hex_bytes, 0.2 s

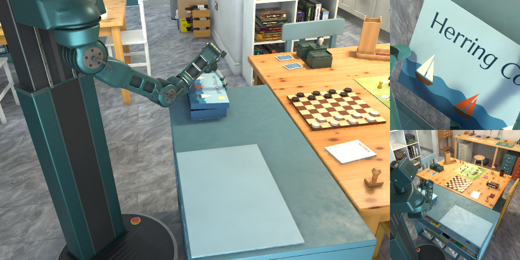R 12 679 1512, -10 93 35, 8 36 -93, 148, tips 0 -77 151, 86 50 142, -86 50 142. Base. Camera 773, -2 52 85, 100 5 0

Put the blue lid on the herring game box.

7FF80F8417B1808803000800800800800800800800800800800800800
